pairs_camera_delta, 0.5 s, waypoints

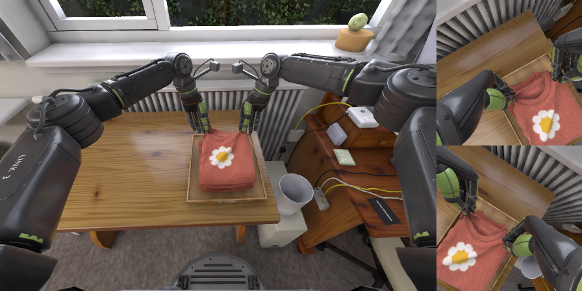R 90 -57 597, -20 97 16, -14 -19 97, 0, tips 16 41 124, 22 52 126, 6 50 126, -13 47 122, -28 49 109. L -42 -62 605, 28 95 14, -3 15 -99, 0, tips 16 -43 124, 22 -53 127, 4 -49 126, -13 -47 122, -28 -49 109. Base. Head 0 49. Camera 513, 0 -66 -75

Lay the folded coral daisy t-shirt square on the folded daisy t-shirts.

R: position x=+0 y=-1 z=+4 rotation rx=-1.1 ry=+0.0 rz=+0.0 thumb thumb_x=+5 thumb_y=+42 thumb_z=-26 index index_x=-5 index_y=-26 index_z=-14 middle middle_x=-2 middle_y=-13 middle_z=-7 ring ring_x=+0 ring_y=+1 ring_z=+0 little little_x=+0 little_y=+1 little_z=+0 | L: position x=+0 y=-2 z=+6 rotation rx=-1.3 ry=+0.0 rz=+0.0 thumb thumb_x=+5 thumb_y=-40 thumb_z=-26 index index_x=-3 index_y=+27 index_z=-13 middle middle_x=+1 middle_y=+13 middle_z=-8 ring ring_x=+0 ring_y=+0 ring_z=+0 little little_x=+0 little_y=+0 little_z=+0 | base forward=+0 left=+0 turn_left=+0.0
